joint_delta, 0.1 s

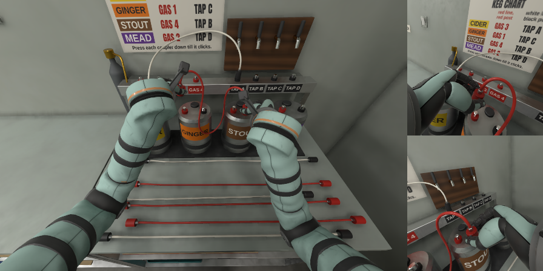R joints 50 9 -13 126 22 -123 135, 596 -147 267, 75 42 -51, 52 -85 7, 16, tips 10 23 104, 16 50 105, 3 53 105. L joints 63 13 -16 114 32 -120 140, 635 53 309, 68 -52 -51, -64 -77 -8, 15, tips 12 -25 104, 20 -51 104, 3 -54 105. Torso joints 175. Base. Head 0 32. Camera 215 -20 533, 70 1 -71, 0 -100 -1

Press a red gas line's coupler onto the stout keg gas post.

R525491477485490486554485t506531486i501479490m501492497 L531487494469479512526485t505466482i496520491m501513495 B500500500
